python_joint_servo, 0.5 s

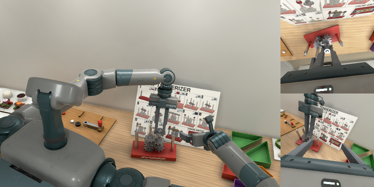R joints 96 77 -100 128 -113 31 -155, 608 -274 228, 65 53 -54, 63 -78 0, 128. L joints 90 0 -88 57 -72 97 -105, 625 -90 155, -33 -10 -94, 27 -96 0, 25. Torso joints 738. Base. Camera -460 -565 1169, 73 39 -57, 49 -87 2
right.servo_j([1.670, 1.337, -1.753, 2.235, -1.975, 0.534, -2.706])
right.gripper.move(0.128)
left.servo_j([1.566, -0.006, -1.536, 1.001, -1.255, 1.688, -1.834])
left.gripper.move(0.025)
torso.move(0.738)
base.move(0.000, 0.000, 0.000)

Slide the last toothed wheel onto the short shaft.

right.servo_j([1.659, 1.337, -1.755, 2.235, -1.991, 0.526, -2.699])
left.servo_j([1.529, -0.008, -1.562, 0.996, -1.275, 1.650, -1.851])
left.gripper.move(0.000)
torso.move(0.743)
